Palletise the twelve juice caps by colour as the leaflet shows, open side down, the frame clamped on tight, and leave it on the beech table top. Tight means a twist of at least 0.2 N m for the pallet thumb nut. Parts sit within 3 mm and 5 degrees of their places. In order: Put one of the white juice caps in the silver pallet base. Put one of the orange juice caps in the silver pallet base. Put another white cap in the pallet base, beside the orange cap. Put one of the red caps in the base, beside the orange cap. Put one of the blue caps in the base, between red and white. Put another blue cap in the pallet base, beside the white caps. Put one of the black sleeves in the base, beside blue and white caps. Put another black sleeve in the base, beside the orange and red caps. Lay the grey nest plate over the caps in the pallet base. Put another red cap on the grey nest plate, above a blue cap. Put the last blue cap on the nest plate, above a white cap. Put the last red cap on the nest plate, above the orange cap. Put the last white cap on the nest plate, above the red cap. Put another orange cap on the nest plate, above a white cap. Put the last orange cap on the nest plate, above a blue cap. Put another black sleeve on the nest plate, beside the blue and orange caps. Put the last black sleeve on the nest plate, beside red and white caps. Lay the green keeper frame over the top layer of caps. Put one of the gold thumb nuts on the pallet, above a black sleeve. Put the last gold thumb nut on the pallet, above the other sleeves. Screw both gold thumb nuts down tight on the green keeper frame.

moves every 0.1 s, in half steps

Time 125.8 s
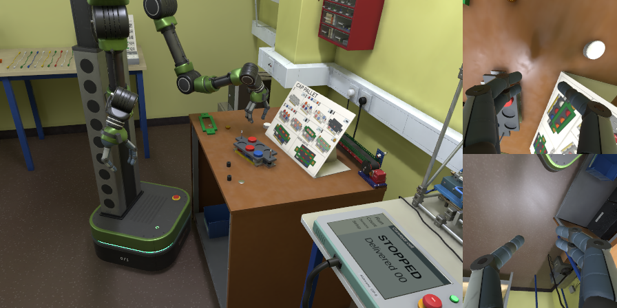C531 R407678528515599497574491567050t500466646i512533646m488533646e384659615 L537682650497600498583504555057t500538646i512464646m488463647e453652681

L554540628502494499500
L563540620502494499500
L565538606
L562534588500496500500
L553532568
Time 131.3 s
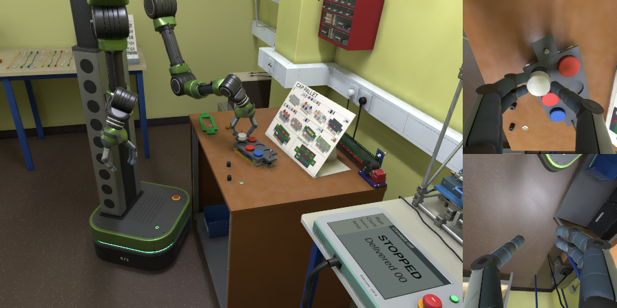C531 R407678528515599497574491567050t500466646i512533646m488533646e384659615 L518686610497600501599503512031t500524645i512476646m488475646e447650670

L496550498m500512497
hold
hold
hold
hold
hold
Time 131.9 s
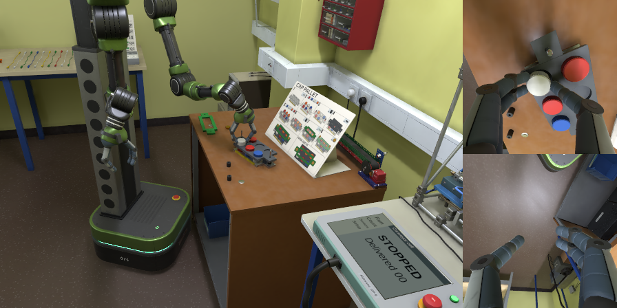C531 R407678528515599497574491567050t500466646i512533646m488533646e384659615 L518691609497600500599503512031t500524645i512476646m488475646e446651671

hold
hold
L500498503
L501498504
hold
L501498504500502500500
L500498503t500487496i500510497
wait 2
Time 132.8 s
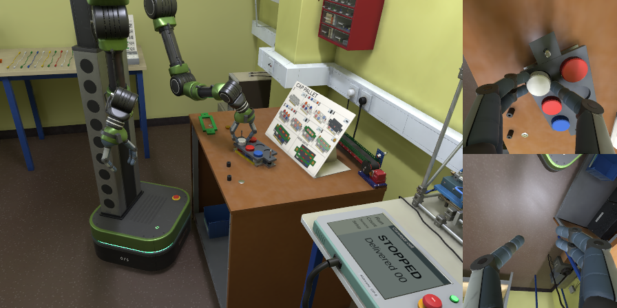C531 R407678528515599497574491567050t500466646i512533646m488533646e384659615 L518691610497600500599503511032t500524645i512476646m488475646e446651671

hold
L501500502497500500500
L501506502
L501510502
L501510502
hold
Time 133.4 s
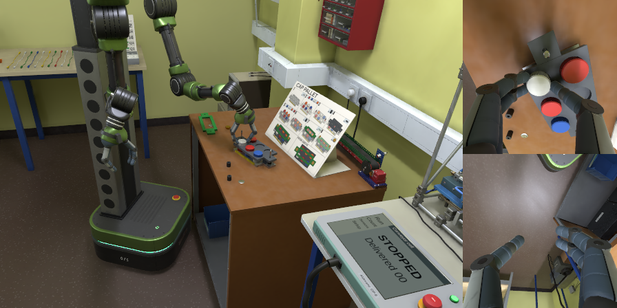C531 R407678528515599497574491567050t500466646i512533646m488533646e384659615 L519692610497600499599503511032t500524645i512476646m488475646e446651671

L500502503
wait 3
L498498501t500490497i500508498m500510497
L498496501t500497499i500503499m500503499
L498494501t500501500i500499500m500499500
L498488501t500502500i500498500m500498500
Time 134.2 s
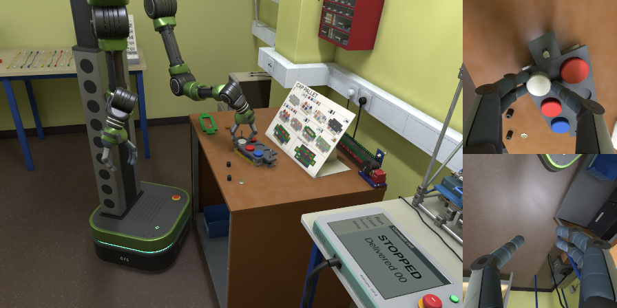C531 R407678528515599497574491567050t500466646i512533646m488533646e384659615 L519692610497600499599503511034t500526645i512475646m488474646e446651672

L498482501t500503500i500497500m500497500
L498470501t500504500i500496500m500496500
L499448506500498500500t500509500i500491500m500491500
L503426518500496500500m500493500
L512426555500492500500
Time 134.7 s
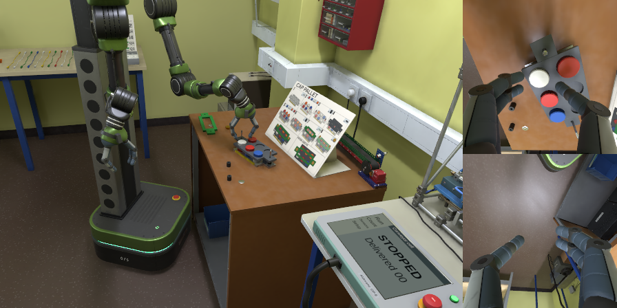C531 R407678528515599497574491567050t500466646i512533646m488533646e384659615 L519684611497600499599503512052t500535645i512466646m488466646e447651671

L524440596500488500500
L534464628501486502500t500502501
L542480642501484502500t500501501
L549494645500484500500
L553500644502482499500
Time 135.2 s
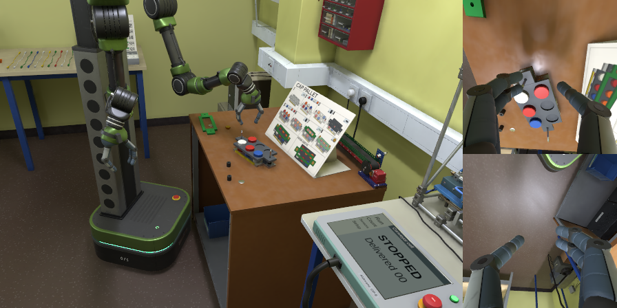C531 R407678528515599497574491567050t500466646i512533646m488533646e384659615 L526678635497600498598504521055t500537646i512465646m488465646e447653679

L559506642502482499500
L565508640502482499500
L568512641500482500500
L569514642502484499500
L572514643502484499500
